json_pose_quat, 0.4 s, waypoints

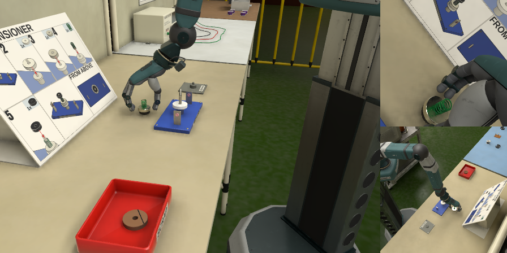R 557 -234 27, 0 0 -100, 89 -45 0, 51, tips 15 14 124, 24 80 125, 7 80 125. Base. Camera 897 609 424, -46 -76 -46, -87 50 3
{"arm": {"position": [0.557, -0.234, 0.027], "rotation": [0.000, 0.852, 0.524, 0.000], "gripper": 0.051, "thumb": [0.015, 0.014, 0.124], "index": [0.024, 0.080, 0.125], "middle": [0.007, 0.080, 0.125]}, "base": [0.000, 0.000, 0.000]}

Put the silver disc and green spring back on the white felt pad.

{"arm": {"gripper": 0.035, "thumb": [0.015, 0.022, 0.124], "index": [0.024, 0.071, 0.125], "middle": [0.007, 0.071, 0.125]}}
